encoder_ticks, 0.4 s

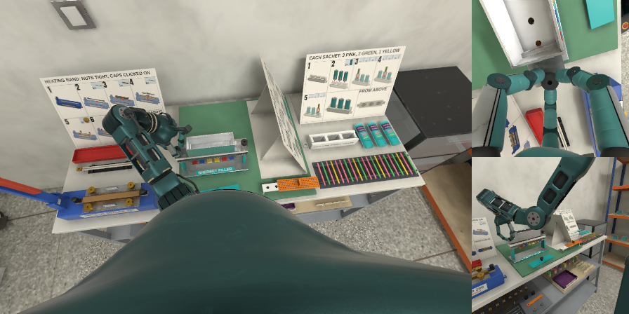R joints -32 30 85 -48 -106 -123, 500 155 165, -5 -16 -98, -70 71 -8, 18, tips 0 -18 151, 14 8 151, -15 9 151. Torso joints 748. Base. Head -7 62. Camera 94 -8 824, 47 -6 -88, -12 -99 0
1679,2394,3016,1505,842,654,18,0,-18,151,14,8,151,-15,9,151,748,0,0,2048,1969,2753

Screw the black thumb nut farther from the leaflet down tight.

1683,2317,3151,1605,978,426,24,0,-21,152,18,10,152,-19,11,151,748,0,0,2048,1969,2753
